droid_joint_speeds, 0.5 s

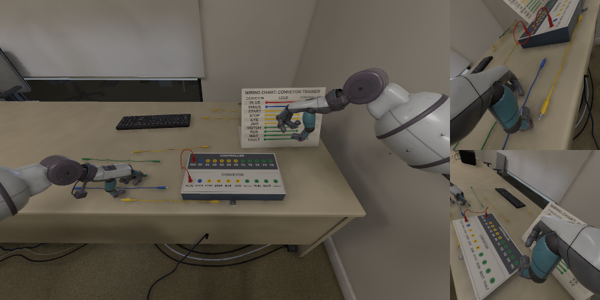R joints 76 57 -37 110 82 -71 10, 696 -234 232, -14 21 -97, 83 56 0, 12, tips 24 35 133, 26 81 135, 8 54 93. L joints 67 79 -63 108 84 -34 -18, 614 412 3, 0 1 -100, -76 65 1, 18, tips 24 -31 133, 26 -86 135, 8 -54 93. Torso joints 413. Base. Head 0 45. Camera 226 0 627, 71 0 -71, 0 -100 0

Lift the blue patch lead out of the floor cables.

[0.00, 0.00, 0.00, 0.00, 0.00, 0.00, 0.00, 0.90, 0.000, 0.000, 0.000, 0.000, 0.000, 0.000, 0.000, 0.000, 0.000, -0.01, -0.01, 0.00, -0.01, -0.01, 0.00, 0.00, 0.85, 0.000, 0.000, 0.000, 0.000, 0.000, 0.000, 0.000, 0.000, 0.000, 0.000, 0.000, 0.000, 0.000, 0.00, 0.00]
